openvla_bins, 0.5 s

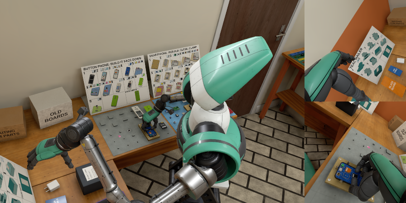R -18 173 1748, -6 84 54, -90 20 -40, 6, tips 17 32 106, 18 62 108, 6 43 70, -10 40 62, -22 41 55. L -326 201 960, -10 76 64, 99 13 0, 96, tips 15 12 123, 21 -106 124, 4 -106 125, -13 -107 122, -28 -104 102. Base. Camera 2098, 11 -76 -64

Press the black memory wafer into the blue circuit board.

129 123 123 128 128 128 17 128 128 128 128 128 128 128 128 129 128 128 130 128 128 130 128 128 128 128 128 128 255 128 128 128 128 128 128 128 128 128 128 128 128 128 128 128 128 128 128
